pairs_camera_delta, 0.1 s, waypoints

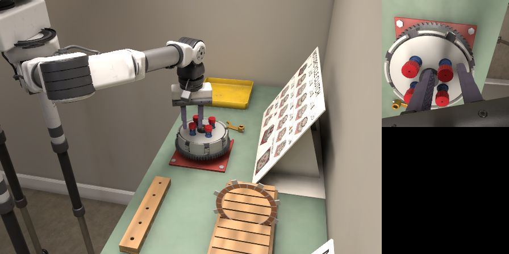R 5 -10 1091, 3 85 52, -100 6 -5, 34. Base. Camera 685, -3 -85 -53

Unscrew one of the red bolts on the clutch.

position x=-1 y=-1 z=+0 rotation rx=+0.5 ry=+15.2 rz=+9.4 grip=-34 | base forward=+0 left=+0 turn_left=+0.0
